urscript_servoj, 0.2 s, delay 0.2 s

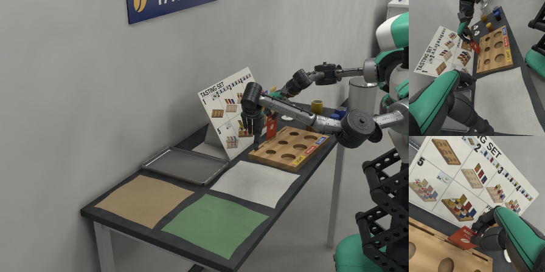R joints 85 24 -73 102 35 -112 90, 553 -70 952, 7 -9 -99, 85 -51 10, 0, tips 14 41 125, 24 54 125, 6 53 126, -10 43 56, -22 42 51. L joints 91 39 -48 48 98 -107 -76, 595 307 1022, 0 0 -100, 0 100 0, 96, tips 15 12 123, 21 -106 124, 4 -106 125, -13 -107 122, -28 -104 102. Torso joints 210. Base. Camera 523 1688 1676, 16 -89 -42, -99 -17 -3
servoj([1.4845, 0.4176, -1.2685, 1.7779, 0.6033, -1.9585, 1.5775]) # right
rq_move(255) # right
set_thumb([0.014, 0.041, 0.125]) # right
set_index([0.024, 0.054, 0.125]) # right
set_middle([0.006, 0.053, 0.126]) # right
set_ring([-0.010, 0.043, 0.056]) # right
set_little([-0.022, 0.042, 0.051]) # right
servoj([1.5926, 0.6842, -0.8382, 0.8378, 1.7113, -1.8605, -1.3315]) # left
rq_move(0) # left
set_thumb([0.015, 0.012, 0.123]) # left
set_index([0.021, -0.106, 0.124]) # left
set_middle([0.004, -0.106, 0.125]) # left
set_ring([-0.013, -0.107, 0.122]) # left
set_little([-0.028, -0.104, 0.102]) # left
set_torso([0.210])
set_base([0.000, 0.000, 0.0000])

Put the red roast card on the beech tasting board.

servoj([1.4768, 0.4443, -1.2587, 1.7983, 0.6133, -1.9151, 1.5427]) # right
set_thumb([0.014, 0.055, 0.120]) # right
set_index([0.023, 0.048, 0.123]) # right
set_middle([0.005, 0.045, 0.121]) # right
set_ring([-0.010, 0.042, 0.056]) # right
set_little([-0.022, 0.041, 0.051]) # right
